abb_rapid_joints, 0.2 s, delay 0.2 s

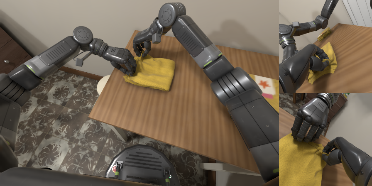R joints 75 6 -52 65 69 -76 -29, 592 56 47, -1 -2 -100, 27 96 -2, 3, tips 17 41 122, 21 57 124, 4 60 124, -12 56 122, -28 58 109. L joints 67 44 -62 87 125 -68 -73, 482 102 37, -7 -42 -91, 14 89 -43, 0, tips 16 -43 122, 21 -56 125, 4 -55 124, -13 -52 122, -28 -54 109. Torso joints 191. Base. Camera 141 10 477, 48 7 -87, 12 -99 -2
T_ROB_R: MoveAbsJ [75.1,5.7,-52.4,64.5,69.5,-76.3,-28.9], vmax, fine, tool0;
T_ROB_R: g_MoveTo 2.7;
T_ROB_R: Set_thumb [16.5,40.9,121.5];
T_ROB_R: Set_index [21.1,57.4,124.4];
T_ROB_R: Set_middle [4.1,59.9,124.0];
T_ROB_R: Set_ring [-12.4,56.1,121.6];
T_ROB_R: Set_little [-27.6,58.1,109.1];
T_ROB_L: MoveAbsJ [66.7,44.2,-61.7,87.0,125.4,-67.6,-73.3], vmax, fine, tool0;
T_ROB_L: g_MoveTo 0.0;
T_ROB_L: Set_thumb [16.0,-43.2,122.4];
T_ROB_L: Set_index [21.5,-56.4,125.1];
T_ROB_L: Set_middle [4.3,-55.2,124.2];
T_ROB_L: Set_ring [-12.8,-51.7,121.7];
T_ROB_L: Set_little [-28.0,-54.0,109.2];
Set_torso [191.4];
Set_base [0.0,0.0,0.0];

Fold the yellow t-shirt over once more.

T_ROB_R: MoveAbsJ [79.9,-0.4,-55.7,55.1,67.8,-80.1,-29.4], vmax, fine, tool0;
T_ROB_R: g_MoveTo 0.4;
T_ROB_R: Set_thumb [16.5,46.9,120.5];
T_ROB_R: Set_index [20.5,52.7,122.7];
T_ROB_R: Set_middle [4.1,58.6,123.5];
T_ROB_R: Set_ring [-12.5,56.3,121.6];
T_ROB_R: Set_little [-27.4,57.7,109.1];
T_ROB_L: MoveAbsJ [66.2,44.6,-61.6,87.7,125.3,-67.3,-73.3], vmax, fine, tool0;
T_ROB_L: Set_thumb [16.7,-51.4,119.3];
T_ROB_L: Set_index [20.8,-48.8,122.2];
T_ROB_L: Set_middle [4.4,-54.1,124.0];
T_ROB_L: Set_ring [-12.8,-52.3,121.6];
T_ROB_L: Set_little [-28.0,-53.9,109.2];
Set_base [-0.1,0.0,0.0];
